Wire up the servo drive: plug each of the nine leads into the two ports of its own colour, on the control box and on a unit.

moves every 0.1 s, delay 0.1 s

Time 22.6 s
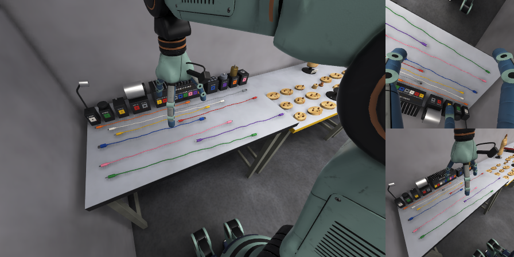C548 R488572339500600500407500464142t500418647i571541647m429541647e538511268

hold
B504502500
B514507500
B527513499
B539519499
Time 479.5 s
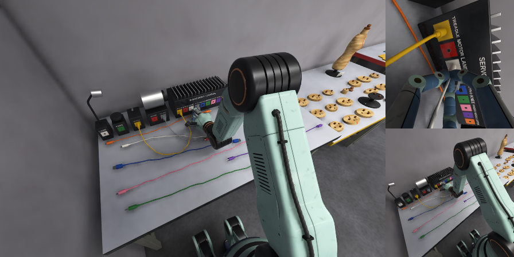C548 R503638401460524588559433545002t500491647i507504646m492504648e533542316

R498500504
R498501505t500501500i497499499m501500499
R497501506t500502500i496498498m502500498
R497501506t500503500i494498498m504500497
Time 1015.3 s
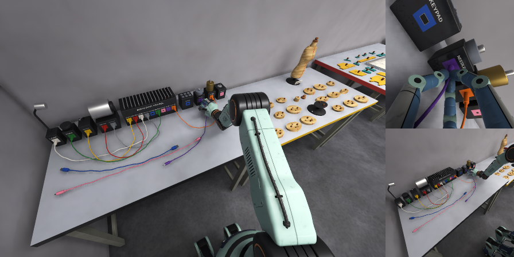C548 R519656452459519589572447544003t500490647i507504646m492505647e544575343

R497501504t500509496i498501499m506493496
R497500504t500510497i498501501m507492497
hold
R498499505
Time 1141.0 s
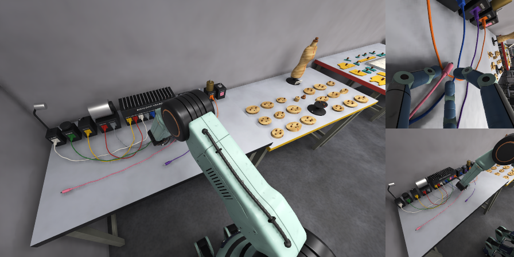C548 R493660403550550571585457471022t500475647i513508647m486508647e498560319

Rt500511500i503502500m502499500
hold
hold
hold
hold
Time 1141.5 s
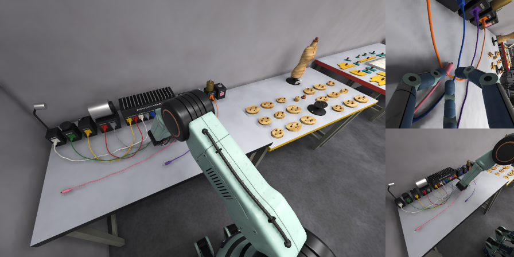C548 R493660403550550571585457471016t500485647i516509647m488507647e498560319

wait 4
R498503501
R497505501
R497505501
R498504501
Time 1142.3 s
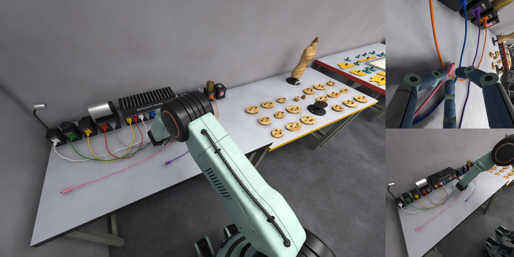C548 R493661403550550571585457471015t500486647i516510647m488507647e497561319

R499504501
hold
R500501500
R500501500
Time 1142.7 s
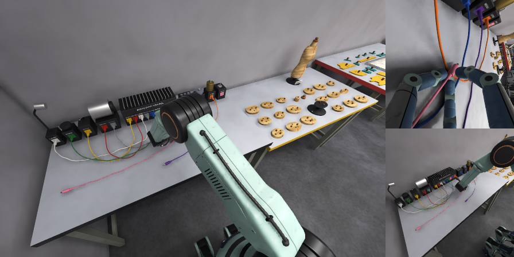C548 R492663403550550571585457470015t500486647i516510647m488507647e497562320

hold
hold
R500500500
R500499499
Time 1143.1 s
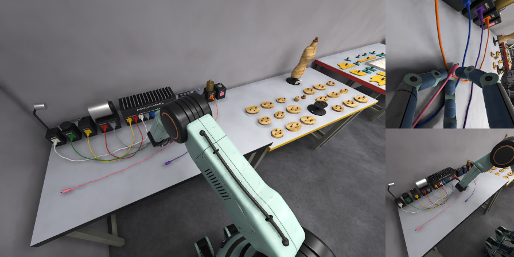C548 R492663403550550571585457471015t500486647i516510647m489507647e497563320

hold
R500500499
R500500499
hold
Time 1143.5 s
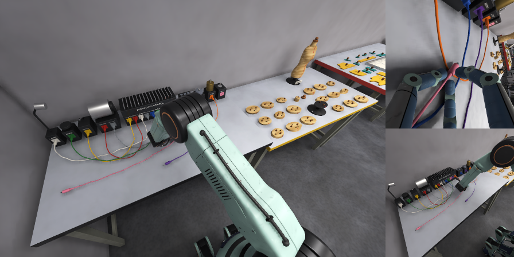C548 R492663403550550571585457471015t500486647i516510647m488507647e497562320

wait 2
Rt500506500i491494500m505497500
hold
Ri492495500
hold
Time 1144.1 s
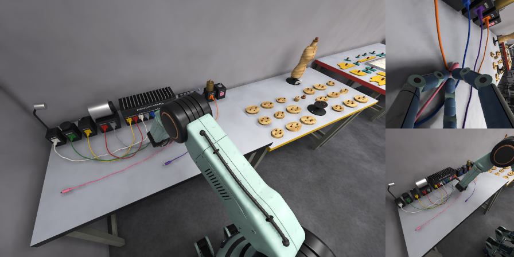C548 R492663403550550571585457471005t500491647i510505647m491506647e497562319

hold
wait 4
R500499500
R500497500
R500495500
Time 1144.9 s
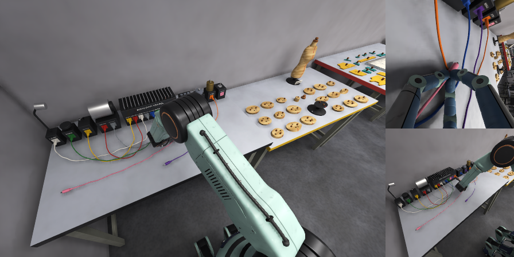C548 R492662403550550571585457471003t500491647i508504647m492506647e497562319

R500493500501500499500
R500491499503500498500
R499489499504500497500
R499490499504500497500
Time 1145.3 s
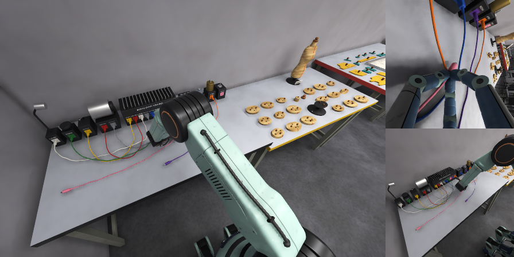C548 R492659402550548572585456470003t500491647i508504647m492506647e497561319

R499494499503500498500
R500496499502500499500
R500497500501500499500
hold
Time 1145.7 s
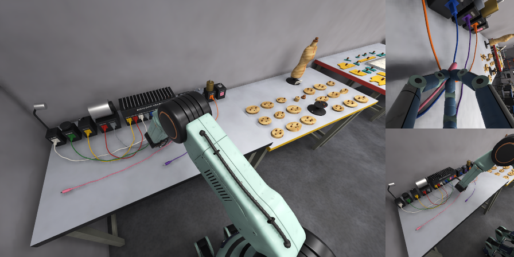C548 R492656402552543574583455468003t500491647i508504647m492505647e496560318

hold
hold
hold
R503499501
R506497502
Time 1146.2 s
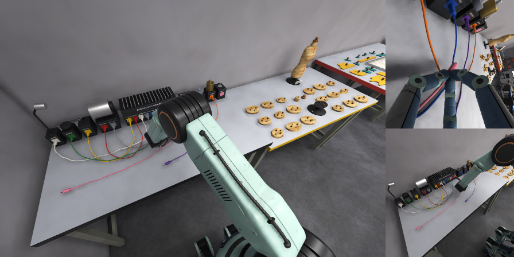C548 R492656402552543574583455468003t500491647i508504647m492505647e496560318

R512495504
R517493506
R522491508
R525490510
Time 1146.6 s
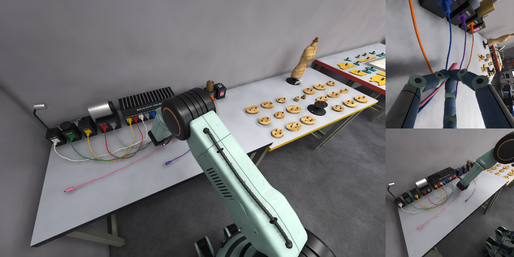C548 R497654404552543574583455468003t500491647i508504647m492506647e499557319

R528493512
R529496513501499500500
R529499512501498500500
R529499512500497500500
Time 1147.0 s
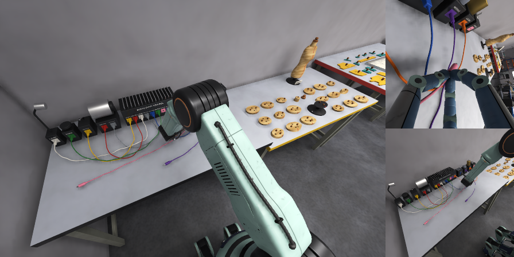C548 R508650409552542574583455468003t500491647i508504647m492505647e506553321

R530498512500496499500
R531497511501496499500
R531499511501497500500
R530500512500497500500
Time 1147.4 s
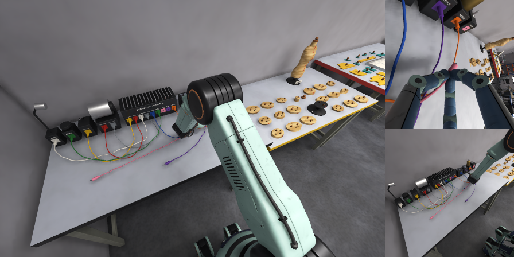C548 R522650414548542577585454472003t500491647i508504647m492505647e514551324

R531499513500495500500
R532498513501494500500
R532500513501491499500
R531501514501489499500
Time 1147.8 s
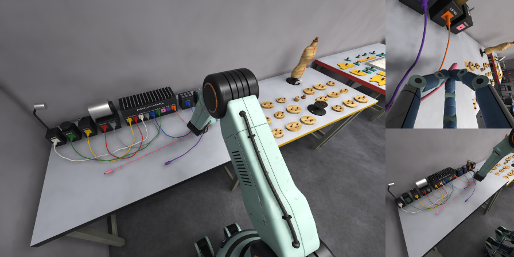C548 R535649420543541581586455478003t500491647i508504647m492505647e523549327

R530501513501488499500
R529500514501487499500
R528500515502486500500
R527501515502486500500
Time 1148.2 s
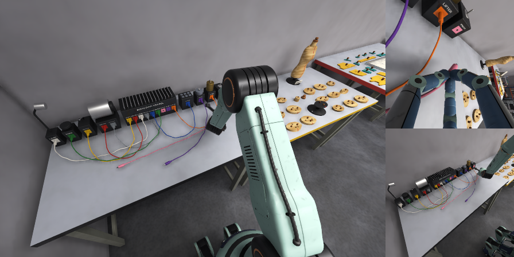C548 R548649427528539588588453493003t500491647i508504647m492505647e535549330

R523501514501486499500
R518500514501486499500
R515499514502486499500
R512500512502486499500
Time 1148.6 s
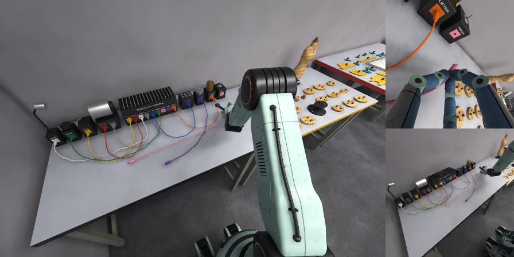C548 R557650433510537592587452510003t500491647i508504647m492505647e547551332

R511499513502486499500
R510499514501486499500
R509500515501485500500
R508501516502486500500
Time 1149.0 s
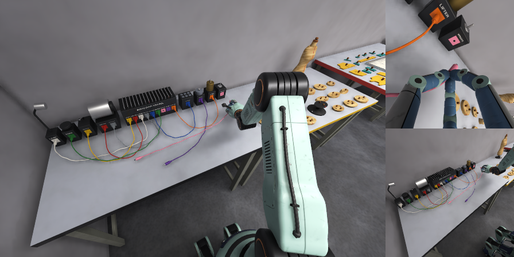C548 R562650439491535593583450527003t500491647i508504647m492505647e557555334

R507502517502486499500
R505502518501486499500
R502503523501487499500
R500506528501488499500
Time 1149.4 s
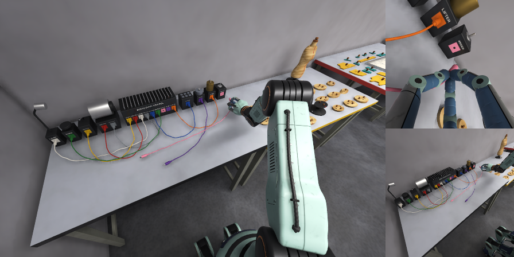C548 R564650447472533590575449542003t500491647i508504647m492505647e565562337

R497508530501490500500
R495509528501493500500
R493508523501496500500
R491505517
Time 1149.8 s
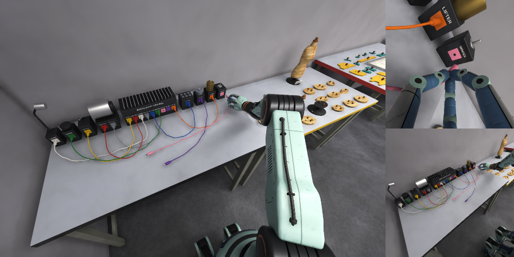C548 R563653459459533585567448552003t500491647i508504647m492505647e569578341

R493502511
R496501507
hold
hold
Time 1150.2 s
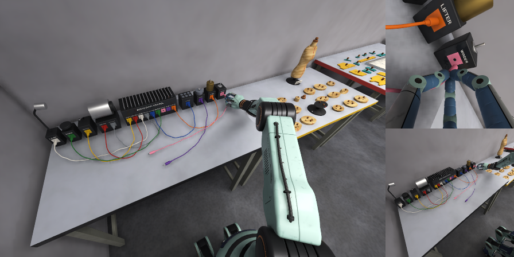C548 R561655464458532585567448553003t500491647i508504647m492505647e568585343

hold
hold
R499501501501497500500
R499502501501493500500
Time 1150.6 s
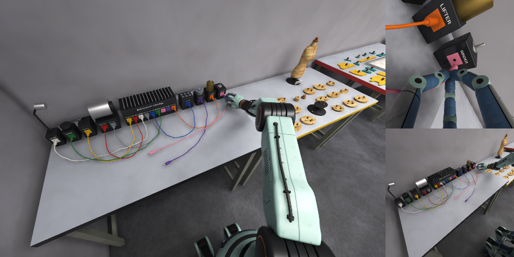C548 R560655465458532585567448553003t500491647i508504647m492505647e568585343

R499502502500492500500
R498502502500493500500
R497502502500495500500
R497500503501497500500
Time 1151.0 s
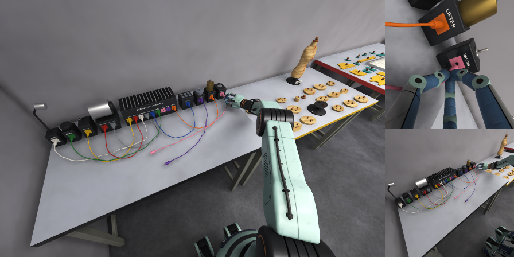C548 R559656465449532580560447560003t500491647i508504647m492505647e571591343

hold
R499500502
hold
hold
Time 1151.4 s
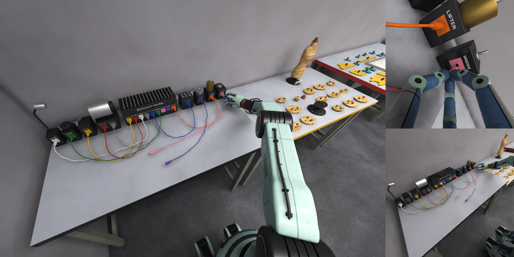C548 R559656466448531579559447560002t500491647i508504647m492505647e571594343

R498500501t500502499m502499499
R497499501t500503498m503498498
R496499502t500504498m504498498
R496499502t500505497m505497498
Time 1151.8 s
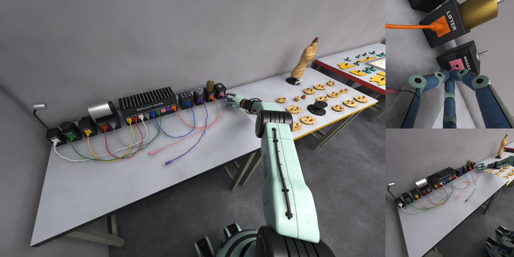C548 R558656466448531579559447560002t500491647i508504647m492504647e571594343

R497499503t500506497m505497498
R497499503m506497498
Rt500507497
Rt500508496m507497497
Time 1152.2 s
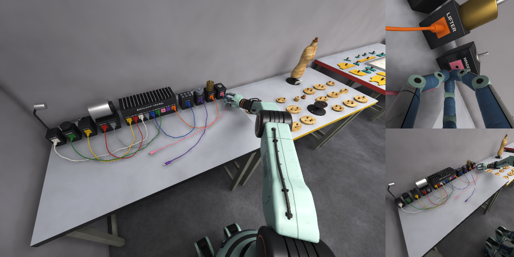C548 R558656466448532579559447561002t500491647i508504647m493504647e570594343

Rt500509497m507498497
hold
hold
R498499504500501500500
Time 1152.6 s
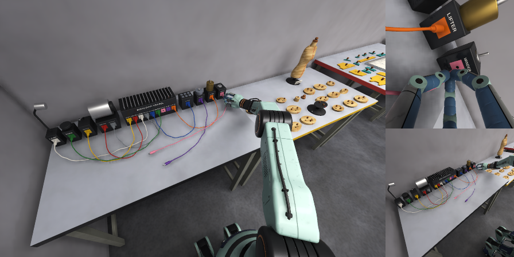C548 R558656466448532579559447561001t500492647i508504647m493505647e570594343

R498499505500502500500
R499499505500504500500t500499499m500499499
R499500505500505500500m500498499
R499501505500506500500t500499498m500498498
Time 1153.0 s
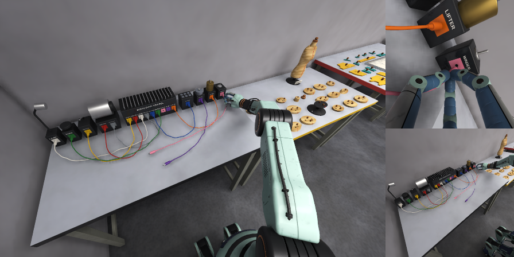C548 R558656467451532581562447558002t500491647i508504647m492505647e570592343

R501502503499507500500t500501498m502498498
R503501501499507500500t500501500m501500500
R503500500499506499500
R501501500499504499500t500501501
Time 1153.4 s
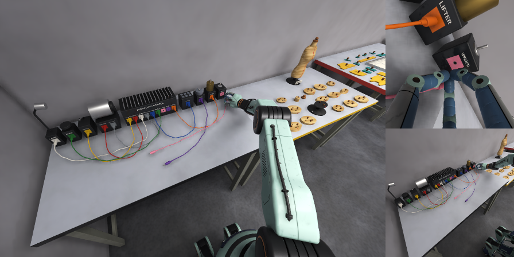C548 R559656468459533585567448553002t500491646i508504647m492504646e567589343

hold
R501500501500501500500
hold
R500500500
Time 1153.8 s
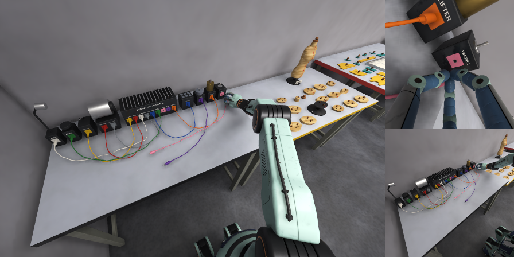C548 R560656468462534586568448551002t500491647i508504647m492504647e567587343

hold
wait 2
R501500499499502500500
R501500499499503500500
R500500499499505500500
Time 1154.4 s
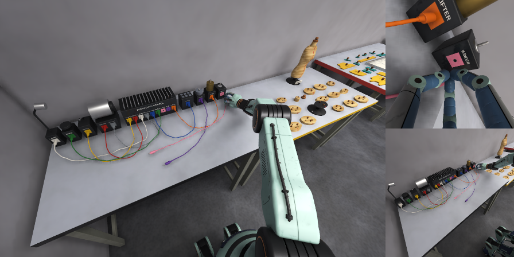C548 R560656468463534586569448550002t500491647i508504647m492504647e566587343

R500501499497508501500
R501500499496510501500
R501500499496512500500
R501501500496513500500
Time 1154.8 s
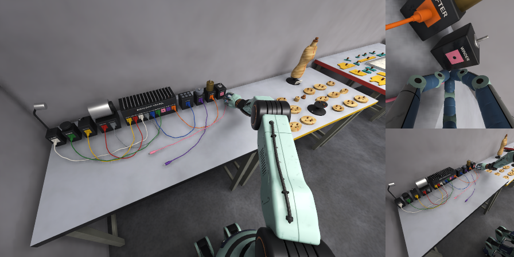C548 R560657467472537588575451545002t500491647i508504647m492504647e563582343

R501501502495513501500
R501501503495512501500
R501501503496512500500
R501501505496512500500
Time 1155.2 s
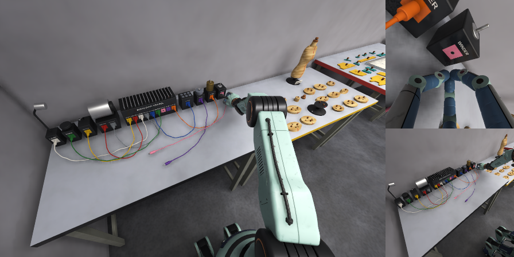C548 R561657468488543589583454533002t500491647i508504647m492504647e558578343

R501500506496513500500
R502499506497511500500
R500500506497508500500
R501500504498505501500
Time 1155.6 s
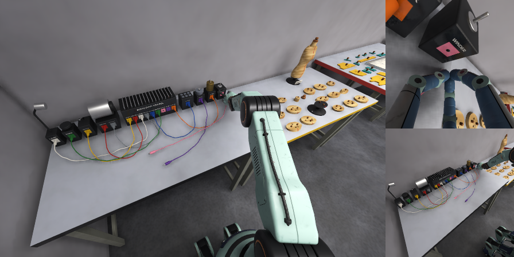C548 R562657470504548588587456520002t500491647i508504647m492504647e553579343

R500500502499503501500
hold
hold
R501499500
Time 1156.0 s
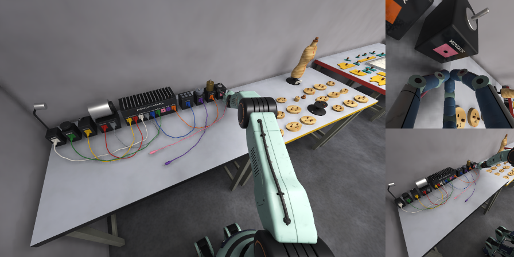C548 R562658471508550586589457517002t500491647i508504647m492504647e552580344

hold
Rt500490500i509505500m491505500
Rt500486500
Ri509505499m491506500
Ri507504500m493504500
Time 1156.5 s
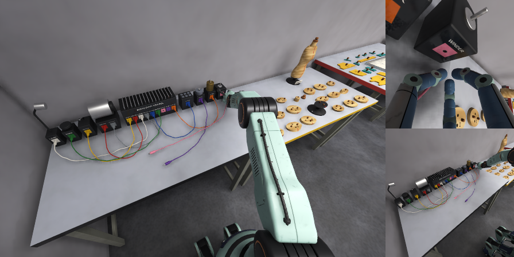C548 R562657471508550586589457517015t500484647i513507647m487507646e552580344

hold
hold
Ri501501500
hold
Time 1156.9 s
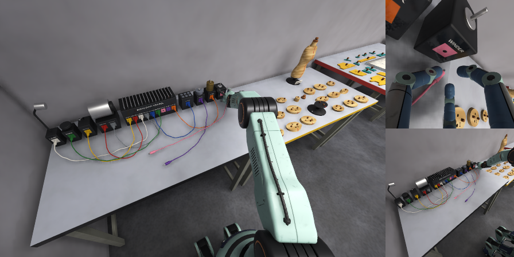C548 R562657471508550586589457517029t500477647i520511647m480511646e552580344

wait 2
R499501501499502500500
R499503502498503500500
R500505503498504500500
R501507503497504500500
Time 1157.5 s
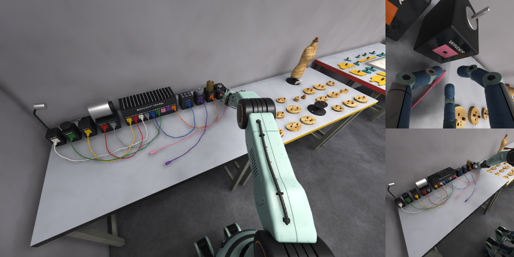C548 R562658472510551585589457515029t500477647i520511647m480511646e552581344

R501507503497503500500
R501506504498502500500
R500506502498502500500
R500503501
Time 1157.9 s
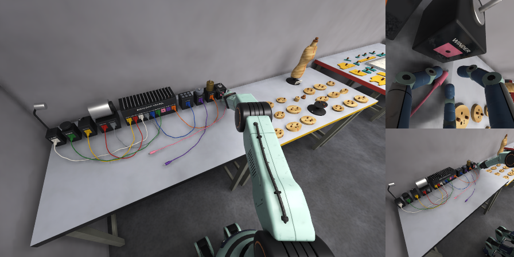C548 R563661473514554583590458513029t500477647i520511647m480511646e551586344

R500501501
R500501500
hold
hold
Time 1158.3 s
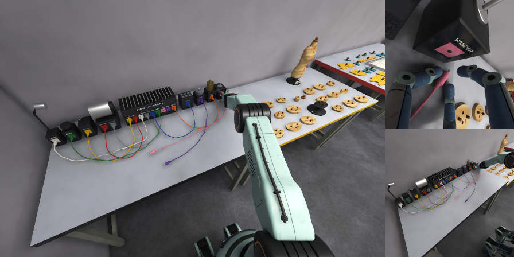C548 R563662473514555582590458512029t500477647i520511647m480511646e551587345

Rt500503500m503499500
hold
Rt500503500
Rm501499500
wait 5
R500501500
R499502500
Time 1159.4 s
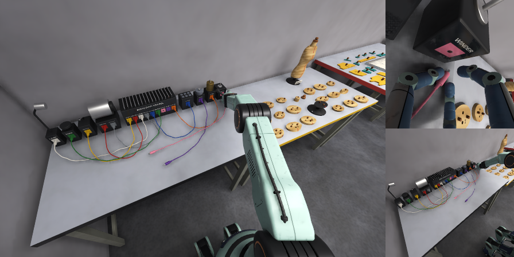C548 R563662473514555582590458512025t500481647i520511647m483510647e551587345

R499502500
R499501500
hold
hold
Rt500504500m503499500
